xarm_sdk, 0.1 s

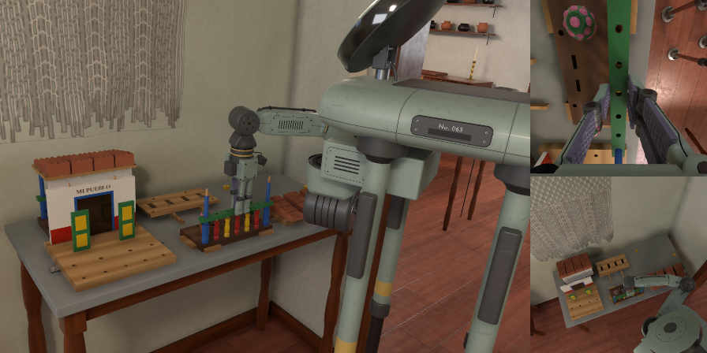R 524 -67 85, 0 0 -100, -94 34 0, 21. Base. Camera -108 941 590, 45 -83 -33, -86 -50 7
arm.set_servo_cartesian([523.7, -67.4, 85.3, -179.9, 0.2, -109.9])
arm.set_gripper_position(151)
base.move(0.0, 0.0, 0.0)

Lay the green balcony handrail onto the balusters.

arm.set_servo_cartesian([523.6, -67.5, 77.7, -179.9, 0.3, -109.9])
arm.set_gripper_position(0)
